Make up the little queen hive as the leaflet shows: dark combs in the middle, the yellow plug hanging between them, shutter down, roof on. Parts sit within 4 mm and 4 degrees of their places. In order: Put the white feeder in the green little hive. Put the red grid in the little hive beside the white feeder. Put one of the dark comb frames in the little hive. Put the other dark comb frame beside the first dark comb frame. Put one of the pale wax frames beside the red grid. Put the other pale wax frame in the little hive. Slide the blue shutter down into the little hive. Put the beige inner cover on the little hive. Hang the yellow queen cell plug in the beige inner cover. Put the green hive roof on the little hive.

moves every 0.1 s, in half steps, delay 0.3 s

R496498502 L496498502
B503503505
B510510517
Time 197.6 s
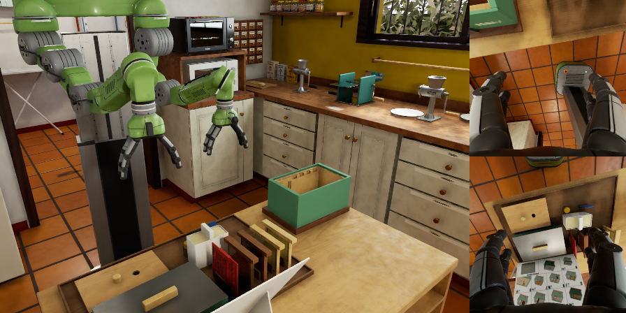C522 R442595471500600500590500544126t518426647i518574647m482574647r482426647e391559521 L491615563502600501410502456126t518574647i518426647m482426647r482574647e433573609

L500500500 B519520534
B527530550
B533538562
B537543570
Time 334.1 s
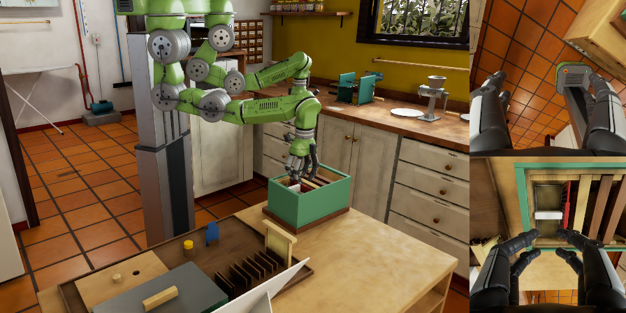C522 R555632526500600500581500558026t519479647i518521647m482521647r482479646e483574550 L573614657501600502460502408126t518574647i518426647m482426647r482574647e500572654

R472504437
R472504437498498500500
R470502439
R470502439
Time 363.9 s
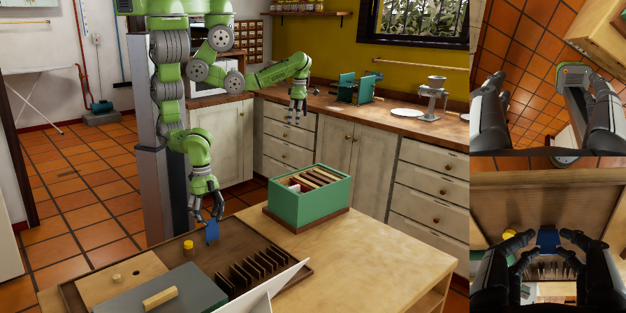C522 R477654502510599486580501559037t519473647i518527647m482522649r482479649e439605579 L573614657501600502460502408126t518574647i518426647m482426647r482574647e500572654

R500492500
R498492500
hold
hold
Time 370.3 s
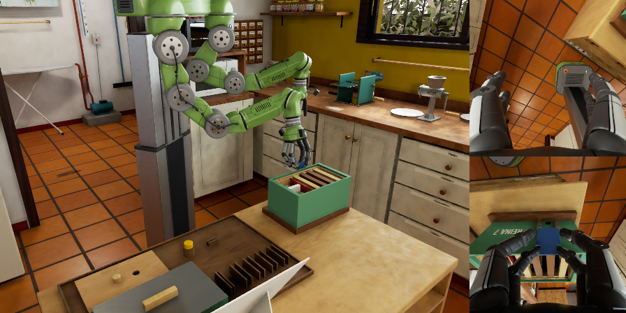C522 R563639578514596477583501556038t519473647i518527647m482522649r482479649e483595573 L573614657501600502460502408126t518574647i518426647m482426647r482574647e500573654

hold
hold
hold
R496498498
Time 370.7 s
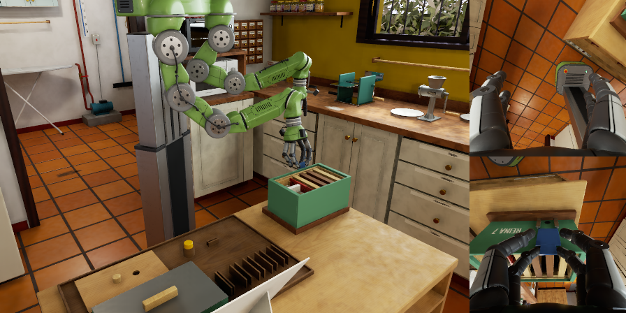C522 R563639579514596477583501556038t519473647i518527647m482522649r482479649e483595573 L573614657501600502460502408126t518574647i518426647m482426647r482574647e500573654

hold
R496498498
hold
hold
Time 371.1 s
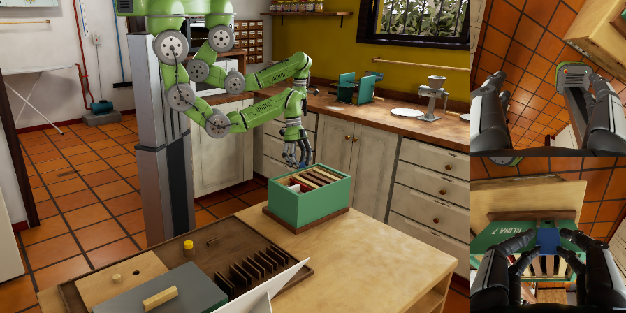C522 R563639579514596477583501556038t519473647i518527647m482522649r482479649e483595573 L573614657501600502460502408126t518574647i518426647m482426647r482574647e500573654

Rm500493497r500508497
Rm500490498r500511498
Rr500510498
hold
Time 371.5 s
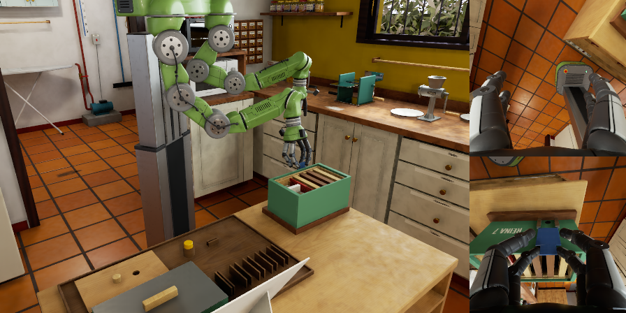C522 R562639578514596477583501556038t519473647i518527647m482522649r482479649e483595573 L573614657501600502460502408126t518574647i518426647m482426647r482574647e500573654

hold
hold
hold
hold
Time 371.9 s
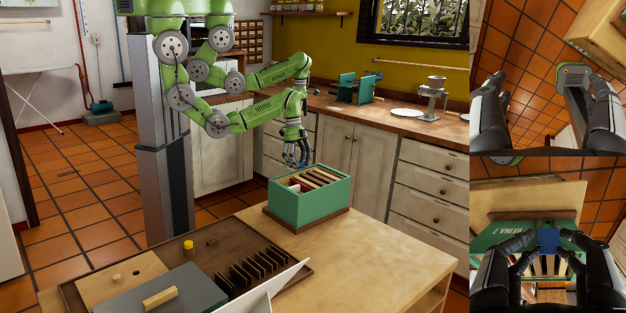C522 R562639578514596477583501556038t519473647i518527647m482522649r482480649e483595573 L573614657501600502460502408126t518574647i518426647m482426647r482574647e500573654

hold
R498500498498500498500
R498502498
R498502498498500498500
R498502498496500498500
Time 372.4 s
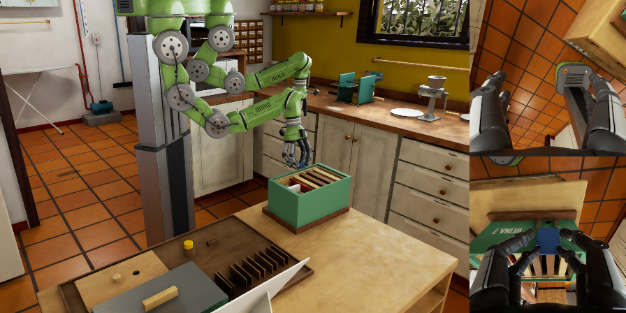C522 R563639578515596477583501556038t519473647i518527647m482522649r482480649e483595573 L573614657501600502460502408126t518574647i518426647m482426647r482574647e500573654

R498504498496500496500
R498504498494502496500
R498504498494502496500
R498504498494500496500
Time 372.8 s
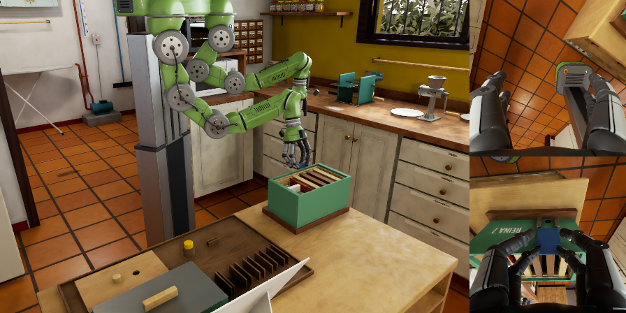C522 R563640578516595475583501556038t519473647i518527647m482522649r482480649e482596573 L573614657501600502460502408126t518574647i518426647m482426647r482574647e500573654

R496506498496500496500
R496506498496500496500
hold
R498500498498500498500
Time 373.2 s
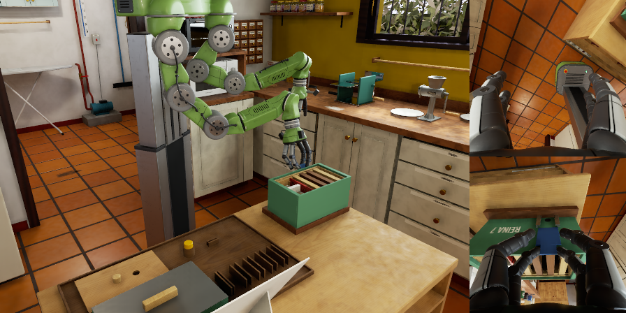C522 R563642578519594471584501555038t519473647i518527647m482522649r482480649e481597574 L573614657501600502460502408126t518574647i518426647m482426647r482574647e500573654

hold
hold
hold
hold
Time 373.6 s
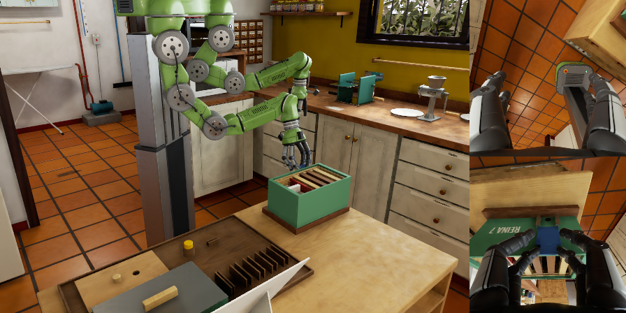C522 R563642578520593469583500555038t519473647i518527647m482522649r482480649e480597574 L573614657501600502460502408126t518574647i518426647m482426647r482574647e500573654

R498500500
R498500498498500500500
R498502498
R496502498498500498500
R498502498
R498504498498500498500
R498506498496502498500
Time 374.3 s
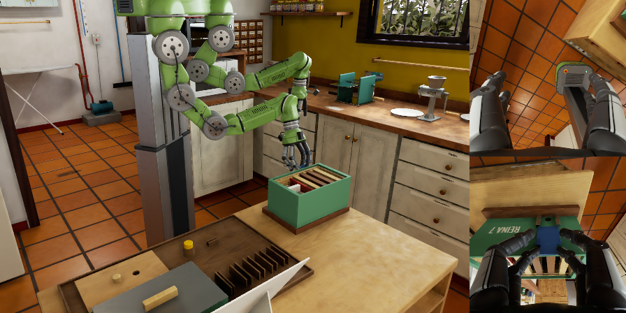C522 R563643578520593468583501555038t519473647i518527647m482522649r482480649e480597574 L573614657501600502460502408126t518574647i518426647m482426647r482574647e500573654

R498498498500500500500
R498494498500500500500m500496499
Rm500497499
Rm500497499
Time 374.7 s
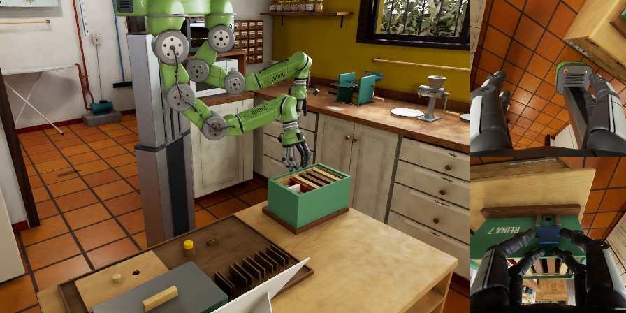C522 R563643577521592467584501555038t519473647i518527647m482513647r482488647e480598574 L573614657501600502460502408126t518574647i518426647m482426647r482574647e500573654

Rm500496499
Rm500495499
R496498500m500495499
R496494502500500498500m500496499r500502499
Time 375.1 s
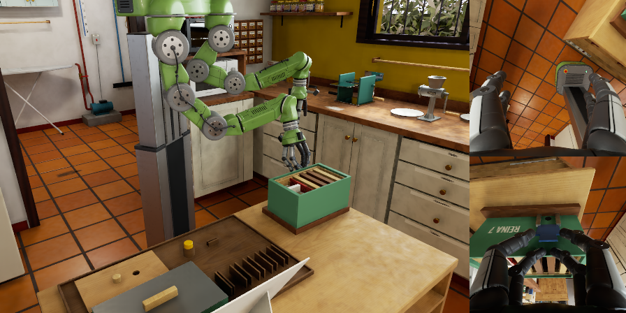C522 R563643577521592467584501555038t519473647i518527647m482510646r482489647e480598574 L573614657501600502460502408126t518574647i518426647m482426647r482574647e500573654

R496492504r500503499
R494486506
R492484510
R489488516
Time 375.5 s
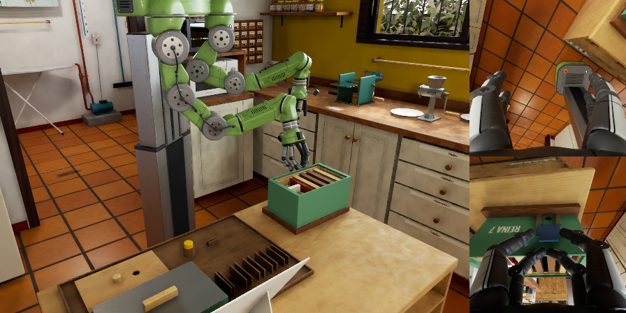C522 R563642578521592467584500555038t519473647i518527647m482505645r482490646e479598574 L573614657501600502460502408126t518574647i518426647m482426647r482574647e500573654

R485494519
R481496521
R481496523
R483498523
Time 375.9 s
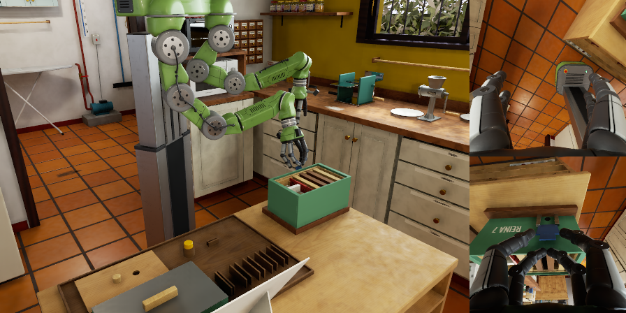C522 R561640581522592467584500555038t519473647i518527647m482505645r482491646e479597575 L573614657501600502460502408126t518574647i518426647m482426647r482574647e500573654

R483502521
R485508515
R490514510
R494520504
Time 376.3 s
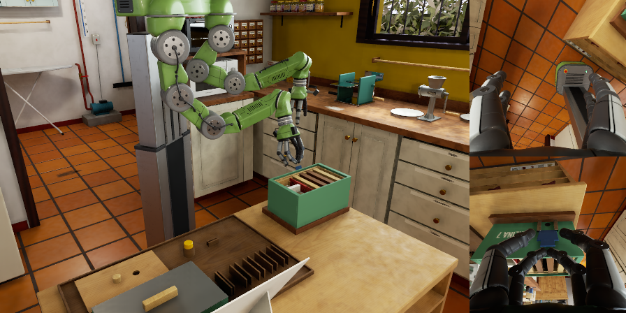C522 R558640586522592467584500555038t519473647i518527647m482505645r482491646e477597576 L573614657501600502460502408126t518574647i518426647m482426647r482574647e500573654

R498524500
R498526498500500500500
R498524496
R502516494
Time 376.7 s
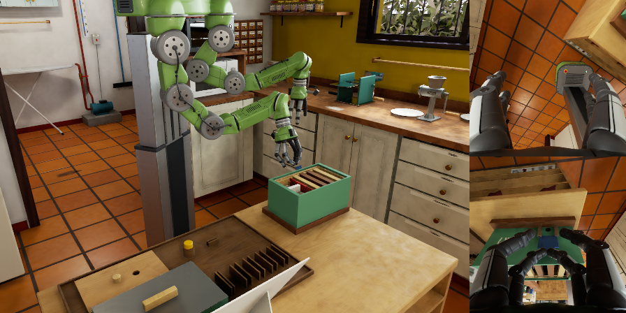C522 R557644587521592467584500555038t519473647i518527647m482505645r482491646e476598576 L573614657501600502460502408126t518574647i518426647m482426647r482574647e500573654

R504506492
R504502490
R502500490
hold
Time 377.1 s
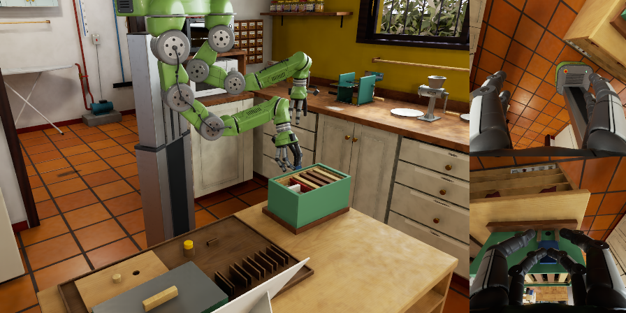C522 R558648586521592467584501555038t519473647i518527647m482505645r482491646e477599576 L573614657501600502460502408126t518574647i518426647m482426647r482574647e500573654

R498498496
hold
hold
hold
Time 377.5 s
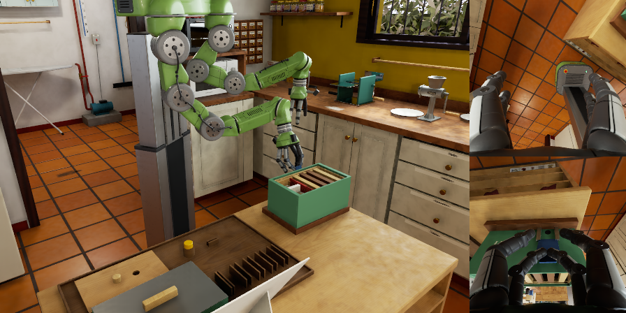C522 R558648585521592467584501555038t519473647i518527647m482505645r482491646e477599576 L573614657501600502460502408126t518574647i518426647m482426647r482574647e500573654

hold
R498498496
hold
R500498496
R500498496
R500500494
R500500494
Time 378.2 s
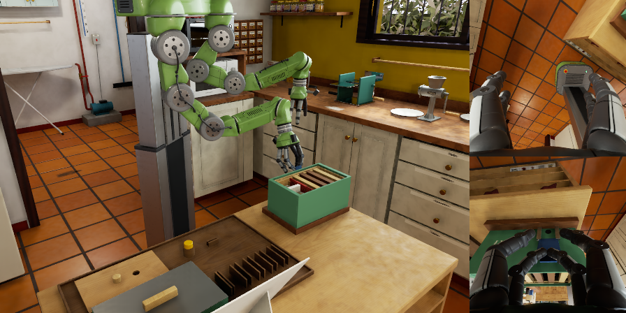C522 R559648584521592467584500555038t519473647i518527647m482505645r482491646e477599576 L573614657501600502460502408126t518574647i518426647m482426647r482574647e500573654

R500500494
R502498496
R502500494
hold
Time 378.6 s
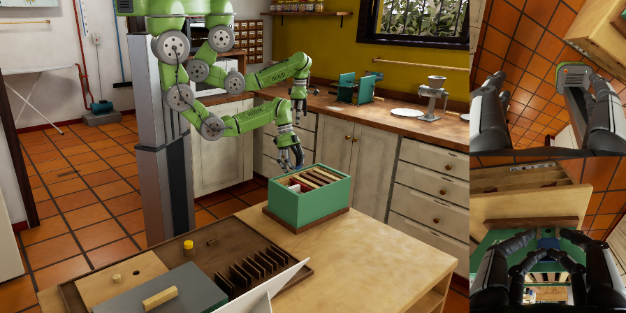C522 R559648583521592467584501555038t519473647i518527647m482505645r482491646e477599575 L573614657501600502460502408126t518574647i518426647m482426647r482574647e500573654

R500500494
R500500494
R500500494
R500500494
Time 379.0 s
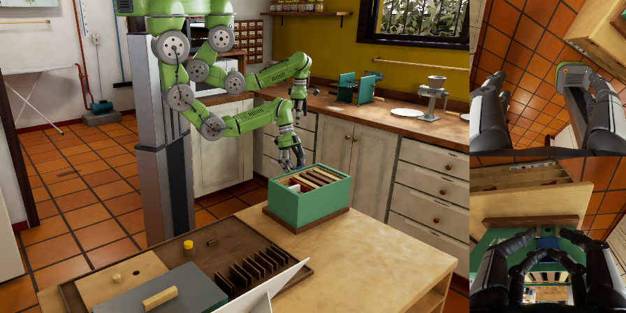C522 R560648582521592467584501555038t519473647i518527647m482505645r482491646e477599575 L573614657501600502460502408126t518574647i518426647m482426647r482574647e500573654

R500498494
R500500494
R500500494
R500500494
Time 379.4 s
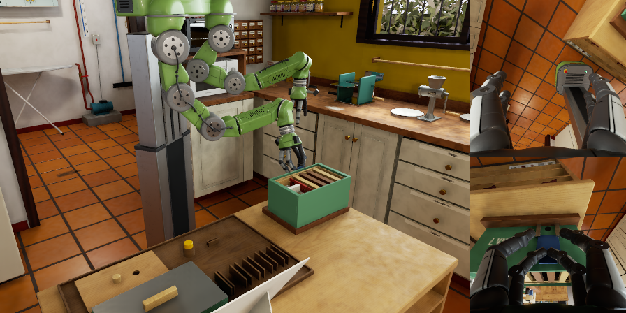C522 R561648581521592467584501555038t519473647i518527647m482505645r482491646e478599575 L573614657501600502460502408126t518574647i518426647m482426647r482574647e500573654

R500500494
R500502496
R500502496
R500502496
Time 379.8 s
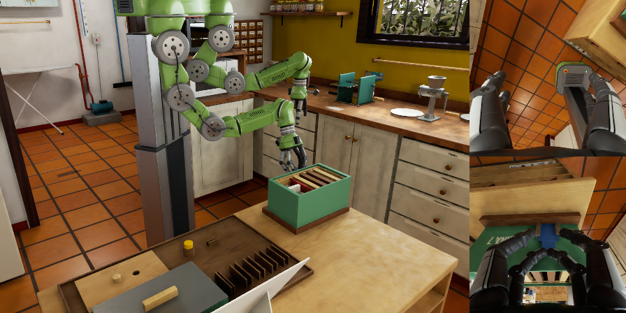C522 R561648580521592467584501555038t519473647i518527647m482505645r482491646e478599575 L573614657501600502460502408126t518574647i518426647m482426647r482574647e500573654

R500502496
R498502496
R498502496
R498504498
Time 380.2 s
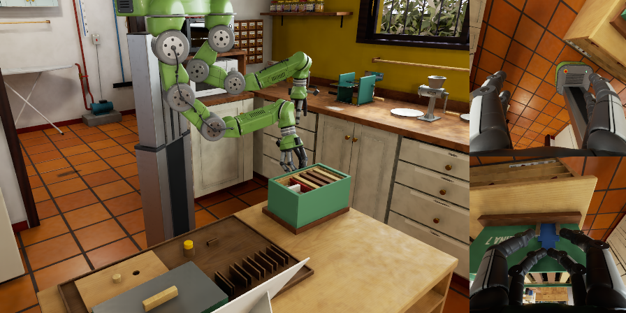C522 R562649580521592467584501555038t519473647i518527647m482505645r482491646e478599574 L573614657501600502460502408126t518574647i518426647m482426647r482574647e500573654

R500504498
R500504498
R500504496
hold
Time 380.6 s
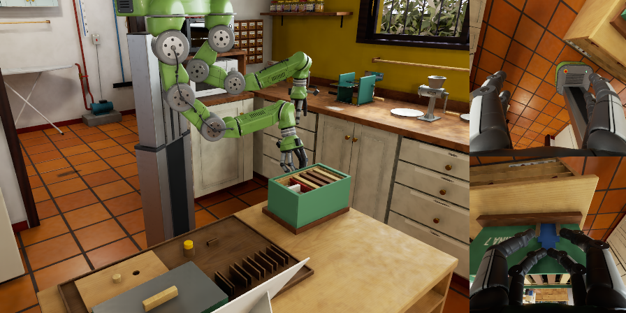C522 R562650579521592467584501555038t519473647i518527647m482505645r482491646e478599574 L573614657501600502460502408126t518574647i518426647m482426647r482574647e500573654

R498502498
R498502498
hold
hold
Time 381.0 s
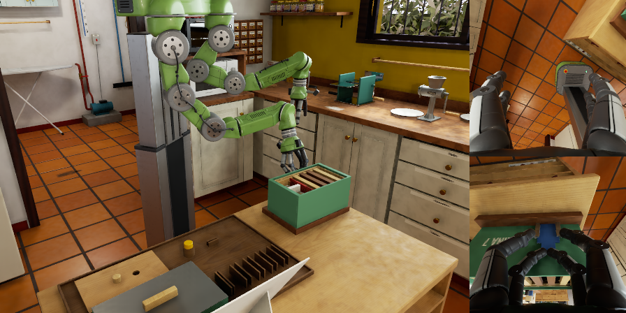C522 R562651579521592467584501555038t519473647i518527647m482505645r482491646e478599574 L573614657501600502460502408126t518574647i518426647m482426647r482574647e500573654

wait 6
R496492502
R494484504
R492474508
R490468510
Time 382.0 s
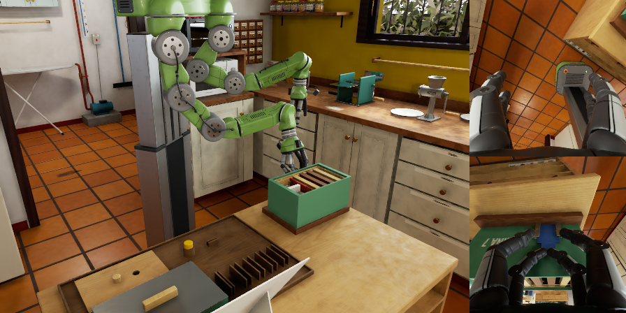C522 R562651579521592467584501555038t519473647i518527647m482505645r482491646e478599574 L573614657501600502460502408126t518574647i518426647m482426647r482574647e500573654

R489458514506500504500
R487454516512500508500
R487450514518498511500
R488452512520498513500
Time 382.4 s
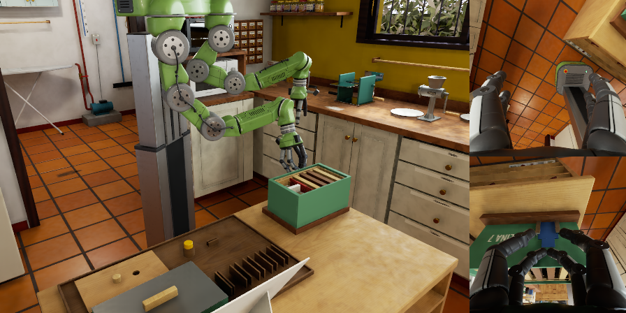C522 R561645581521592468584500555038t519473647i518527647m482505645r482491646e478598575 L573614657501600502460502408126t518574647i518426647m482426647r482574647e500573654

R492458510518500513500
R494466510514500511500
R494474508510500508500
R494482504508500506500
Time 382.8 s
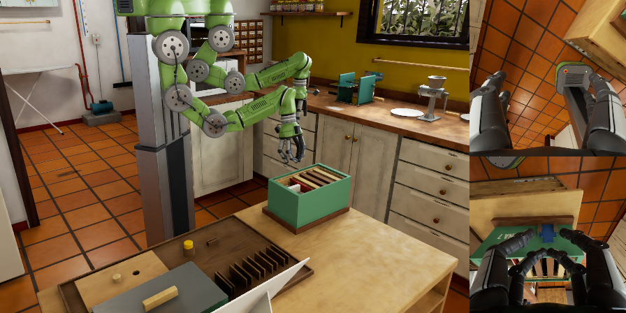C522 R559636584514597480583500556038t519473647i518527647m482505645r482491646e481594574 L573614657501600502460502408126t518574647i518426647m482426647r482574647e500573654

R496490502
R496496500502500502500
hold
hold
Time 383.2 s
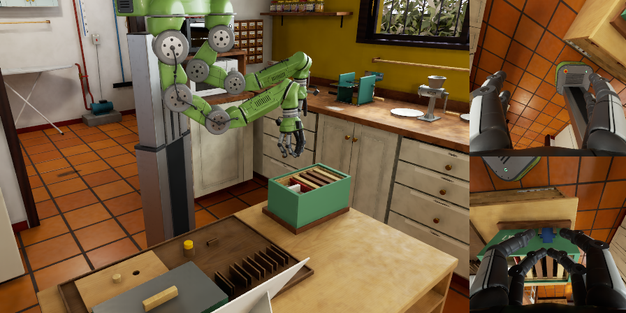C522 R558632586510598485583500556038t519473647i518527647m482505645r482491646e483592574 L573614657501600502460502408126t518574647i518426647m482426647r482574647e500573654

Rr500501500
Rt500493502i500507502m500509503r500492503
Rt500482504i500521504m500527507r500474506
Rt500464502i500537502m500553505r500449503
Rt500462498i500537498m500554499r500447498
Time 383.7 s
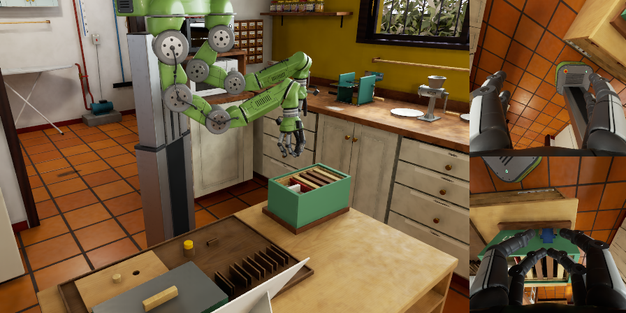C522 R558632586509599485583501556041t519471647i518528647m482507646r482490647e483592574 L573614657501600502460502408126t518574647i518426647m482426647r482574647e500573654

Ri500523496m500535496r500462494
Ri500513497m500522494r500480495
Rr500492497
Rt500498499
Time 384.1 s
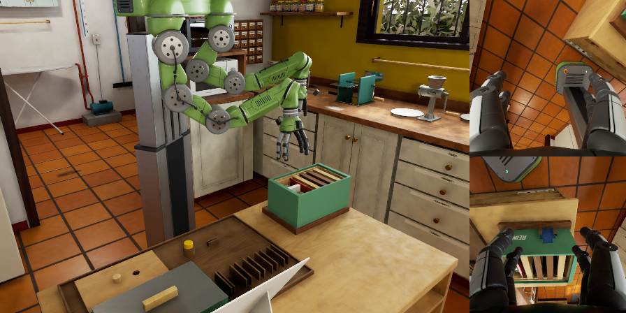C522 R558632586509599485583501556125t519428648i518569648m482565650r482431649e483592574 L573614657501600502460502408126t518574647i518426647m482426647r482574647e500573654

R496498498t500504499i500498499m500499499r500502499
R488498490502500500500t500513500i500491500m500492500r500508500
R479498479t500513500i500489500m500489500r500512500
R467498465504500502500t500509500i500489500m500489500r500511500
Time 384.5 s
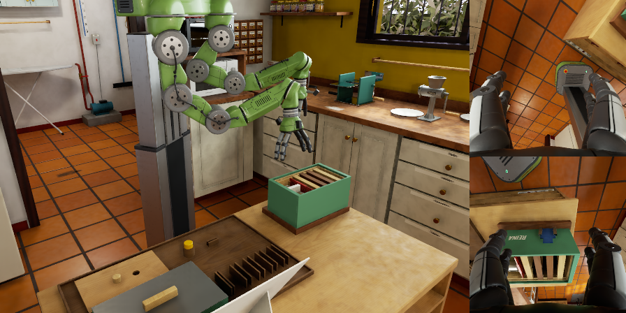C522 R558632586509599485583501556126t519428647i518573647m482573647r482427647e483592574 L573614657501600502460502408126t518574647i518426647m482426647r482574647e500573654

R456496452504498504500t500505499i500489499m500490499r500511499
R444496440506498504500t500504500i500490500m500489500r500511500e455514470
R439494432506500506500t500504500i500489500m500489500r500511500e451512470
R433494427508500506500t500506500i500488500m500488500r500512500
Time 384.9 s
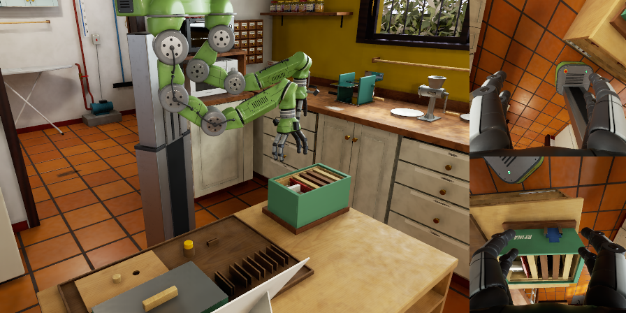C522 R552631580508599488583500556100t519442647i518558647m482559647r482442647e477593570 L573614657501600502460502408126t518574647i518426647m482426647r482574647e500573654

R433494429508500506500t500507500i500489500m500489500r500512500
R431498431508498506500t500508500i500489500m500488500r500512500
R433498431506500506500t500508500i500488500m500488500r500512500
R433500429506500508500t500509500i500489500m500490500r500505500
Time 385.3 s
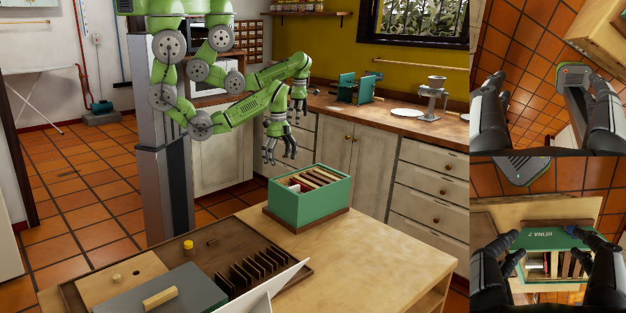C522 R539630566505600494582499557080t519449647i518544647m482545647r482456647e466595564 L573614657501600502460502408126t518574647i518426647m482426647r482574647e500572654

R433500427506500508500t500509500i500495500m500495500r500505500
R431502427504498506500t500510500i500497500m500497500
R431502427502498504500t500502499i500495499m500495499r500505499
R431504429t500509498i500484496m500484496r500516496
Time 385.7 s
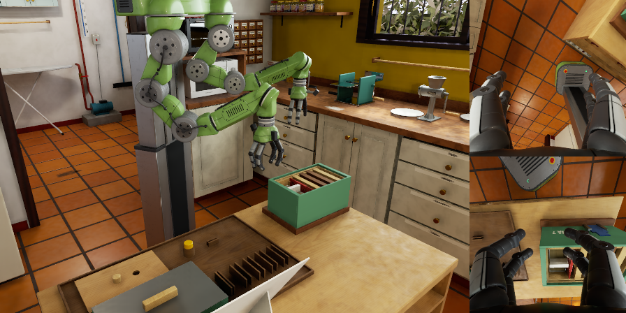C522 R525630552501600499582500557057t519460647i518533647m482533647r482466647e455594562 L573614657501600502460502408126t518574647i518426647m482426647r482574647e500573654

R429506429t500504500i500499500m500499500r500501500
R429508429t500508499i500494499m500494499r500507499
R429508431t500500501i500508502m500508502r500493502
R428508433m500506501
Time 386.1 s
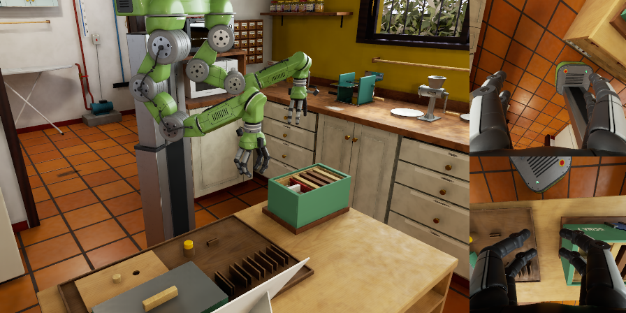C522 R509631536500600500582500558040t519469646i518525645m482525645r482475645e445595564 L573614657501600502460502408126t518574647i518426647m482426647r482574647e500573654

R428510433e485504523
R431512431e491496522
R431514429
R431516429498498500500
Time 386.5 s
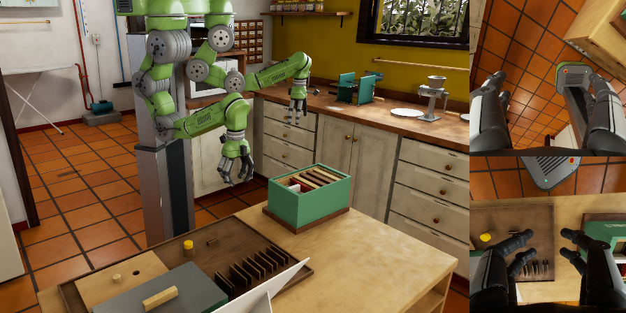C522 R497632524500600501582500558045t519469647i518530647m482530647r482470647e441596568 L573614657501600502460502408126t518574647i518426647m482426647r482574647e501573654

R431518429
R431516429
R431516427
R431516431
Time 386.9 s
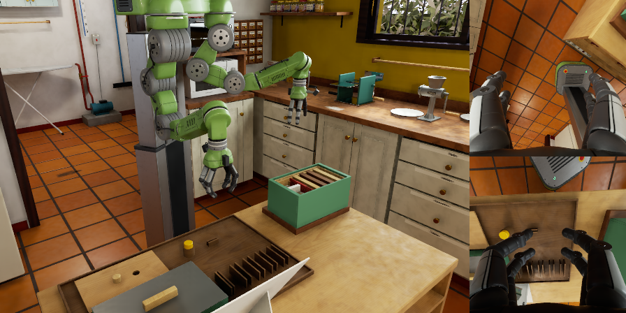C522 R483636510501600501581499558046t519469647i518531647m482531647r482470647e442597570 L573614657501600502460502408126t518574647i518426647m482426647r482574647e500572654

R430516433
R430516435
R432516435
R432518435498498502500
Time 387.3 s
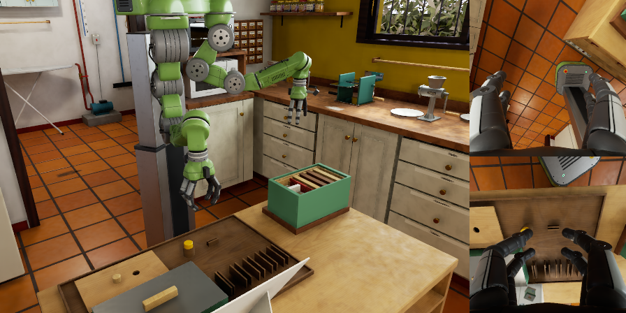C522 R469639497501600501581499559046t519469647i518531647m482531647r482470647e446600566 L573614657501600502460502408126t518574647i518426647m482426647r482574647e500572654

R430520437
R428522437
R426524437
R426524437
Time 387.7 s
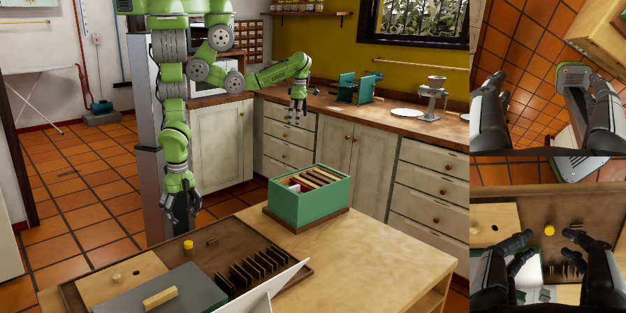C522 R455643484501600501581499559046t519469647i518531647m482531647r482470647e448602558 L573614657501600502460502408126t518574647i518426647m482426647r482574647e500572654

R424524437
R424524435
R426524435
R430524435
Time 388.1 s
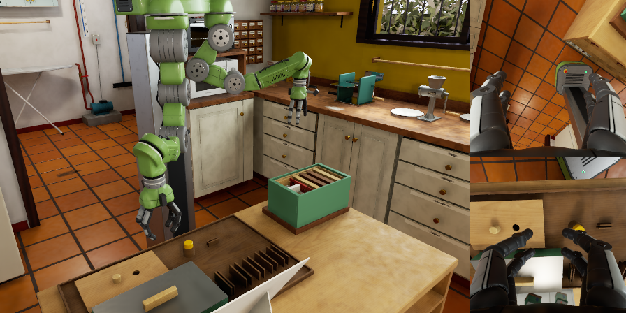C522 R440648471501600501581499559046t519469647i518531647m482531647r482469647e446603547 L573614657501600502460502408126t518574647i518426647m482426647r482574647e500572654

R432522435
R440518442
R448514452498498502500
R461512467
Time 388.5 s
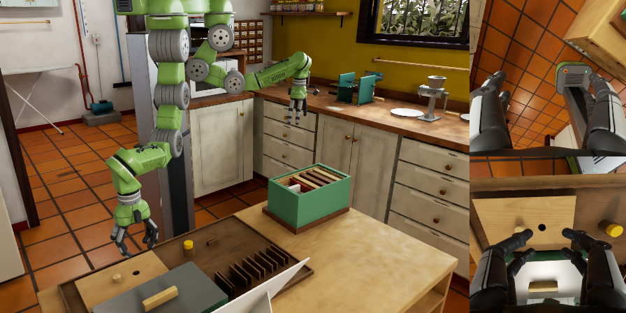C522 R426654458501600501581499559046t519469647i518531647m482531647r482469647e442600534 L573614657501600502460502408126t518574647i518426647m482426647r482574647e500572654

R471508477
R484504489
hold
hold
